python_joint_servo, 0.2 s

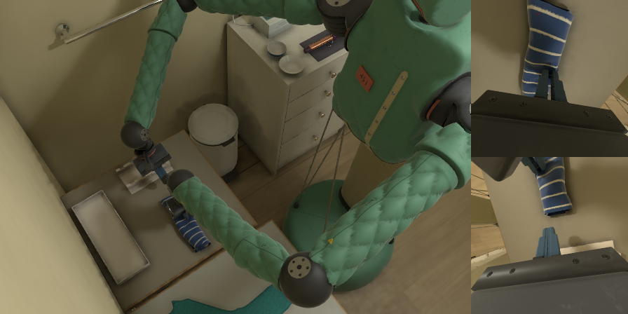R joints 63 59 -87 101 98 -65 -53, 686 -303 859, -16 41 -90, 98 1 -18, 0. L joints 81 9 -112 91 79 -67 -4, 682 -162 829, 0 0 -100, -100 0 0, 7. Torso joints 794. Base. Camera 908 455 2224, -29 -44 -85, -84 55 0
right.servo_j([1.108, 1.038, -1.521, 1.770, 1.718, -1.136, -0.933])
right.gripper.move(0.000)
left.servo_j([1.410, 0.160, -1.951, 1.585, 1.385, -1.173, -0.072])
left.gripper.move(0.007)
torso.move(0.794)
base.move(0.000, 0.000, 0.000)

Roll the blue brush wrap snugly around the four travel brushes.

right.gripper.move(0.005)
left.servo_j([1.408, 0.158, -1.950, 1.574, 1.387, -1.172, -0.081])
left.gripper.move(0.009)
